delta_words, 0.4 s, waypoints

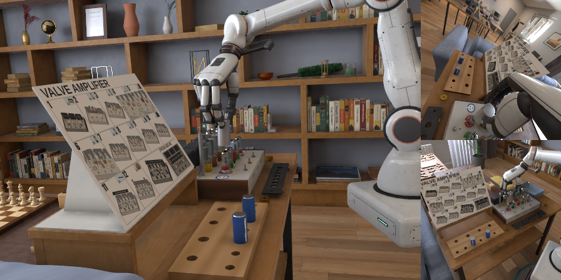R 24 183 1188, 0 100 0, -64 -1 -77, 27, tips 22 39 176, 35 88 178, 9 87 177, -14 61 79, -31 59 72. Base. Camera 1178, -1 20 98, 100 6 0

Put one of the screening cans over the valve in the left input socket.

R down 5 tipaway 0 close 15t502519495i498488496m500492497r499501499l501500500 B500500500
